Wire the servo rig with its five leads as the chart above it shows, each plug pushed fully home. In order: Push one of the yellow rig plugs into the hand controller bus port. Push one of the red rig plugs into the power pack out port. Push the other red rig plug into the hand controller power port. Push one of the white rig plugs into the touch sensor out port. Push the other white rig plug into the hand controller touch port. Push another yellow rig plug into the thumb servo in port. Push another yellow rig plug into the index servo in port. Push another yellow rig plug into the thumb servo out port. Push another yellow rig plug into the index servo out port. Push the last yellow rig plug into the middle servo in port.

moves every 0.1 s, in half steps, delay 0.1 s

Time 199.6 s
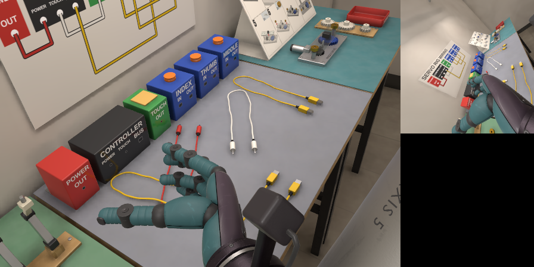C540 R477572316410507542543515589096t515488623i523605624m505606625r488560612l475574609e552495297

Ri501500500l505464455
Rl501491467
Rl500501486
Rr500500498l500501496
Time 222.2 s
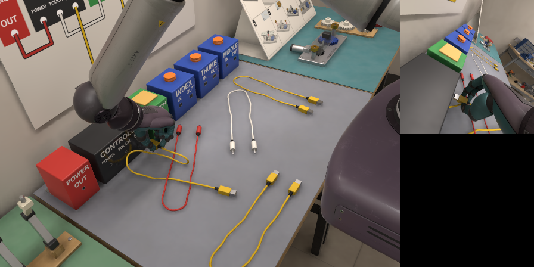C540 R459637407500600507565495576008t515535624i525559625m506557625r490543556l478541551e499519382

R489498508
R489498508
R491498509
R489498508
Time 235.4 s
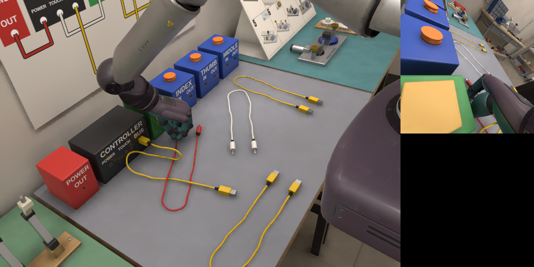C540 R469645423498600503595501530000t515538625i524551626m506549625r490541557l478541551e506530396

R512494482500456500500t501513496i498493497m499496498e499462486
R513496480500448500500t501510497i499495498m500497499r500501501l500499501e501454482
R513498480500444500500r500499502l501499502
R512500482500450500500r500499503l501499503
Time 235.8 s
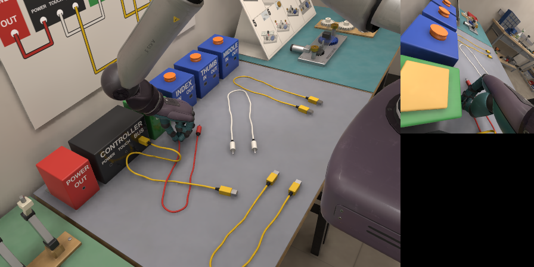C540 R471644421497600502585501552000t515538625i525551626m507549625r490542557l478541552e506524394

R510504487500464500500
R507504492500478500500
Rr500500501
hold
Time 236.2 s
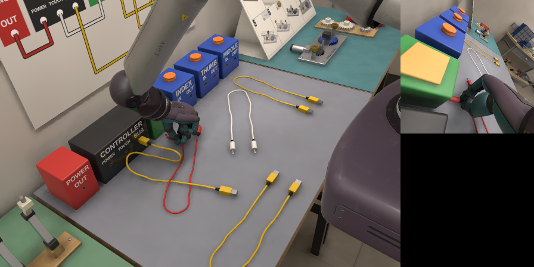C540 R472645419497600502576501565000t515538625i525551626m507549625r490542560l479541554e506522393

hold
hold
Rt500508498i498496499m499499499l500500501
Rt500500499i499504500m500506500r500500502l501499502
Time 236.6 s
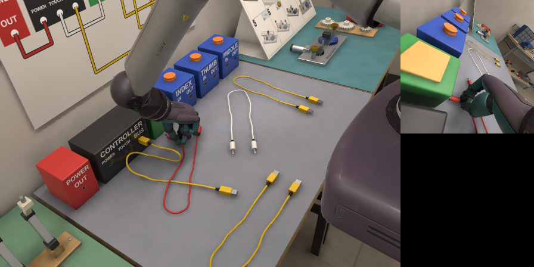C540 R472645419497600502575501566000t515538625i525552626m506550625r490542560l479541554e506521393

Rt500492500i500511500m500514500r500500503l501498503
Rt500489500i500510499m500515500r500501503l500498503
Rt500490500i500513498r500500502l500499502
Ri500508499r500500502l500500502
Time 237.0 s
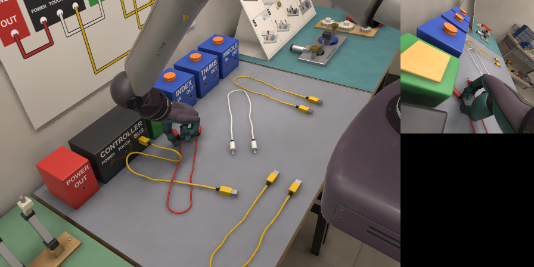C540 R472645419497600502575501566020t515529625i524562625m506565625r490542563l479538558e506521393

Rt500498500
Rr500499501
hold
R503496499r500499501
R502486501
R503472502499504502500
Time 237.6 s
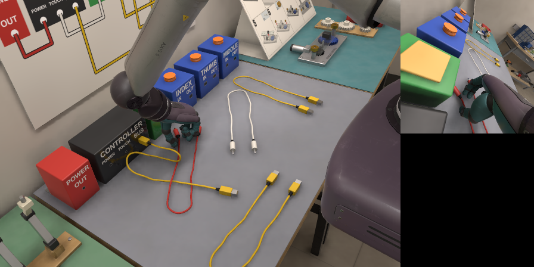C540 R472645419497600502575501566025t515526625i524567625m506566625r490541565l479539559e506521393

R501460507499518502500
R499456513499544502500
R496460519499562502500
R494466519497568501500
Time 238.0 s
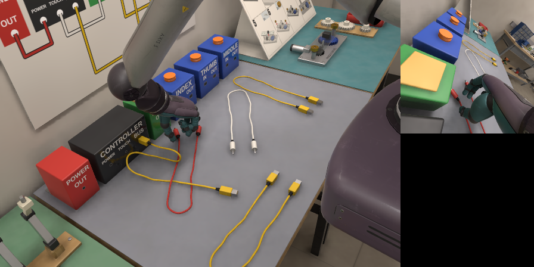C540 R472639420496600502583502556025t515526625i524567625m506566625r490541566l479539559e508519394

R496476516497556501500
hold
hold
R502498501500506500500
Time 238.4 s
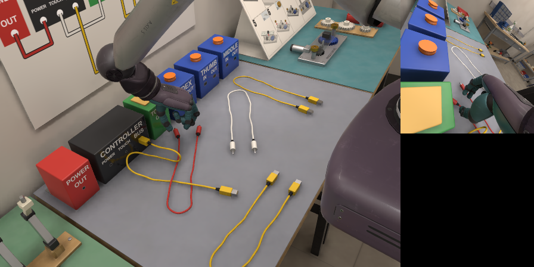C540 R471636422496600502595503531025t515526625i524567625m506566625r490541566l479539559e509522396

hold
hold
hold
R497504505500498500500
